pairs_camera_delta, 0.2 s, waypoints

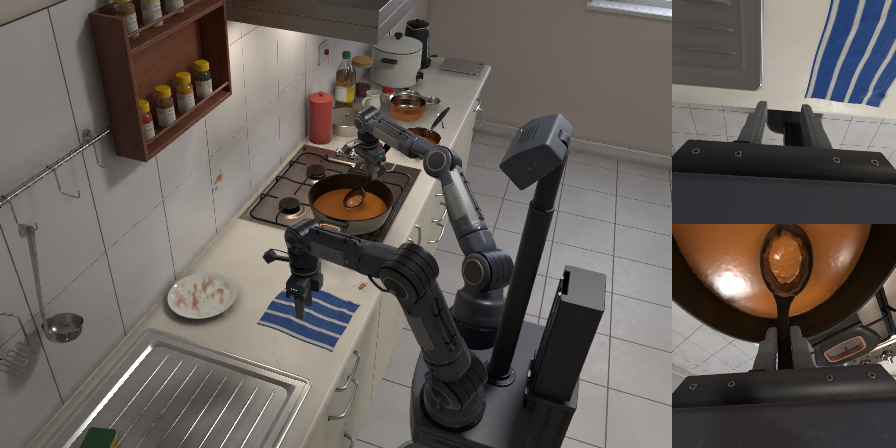R 121 -169 2153, 11 74 67, -60 -49 64, 15. L -80 209 1576, -3 81 59, 36 -54 76, 39. Camera 1296, 3 -81 -59

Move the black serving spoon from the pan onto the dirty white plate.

R: position x=+0 y=-27 z=-20 rotation rx=+10.3 ry=+8.2 rz=-10.8 grip=-15 | L: position x=+0 y=-1 z=+0
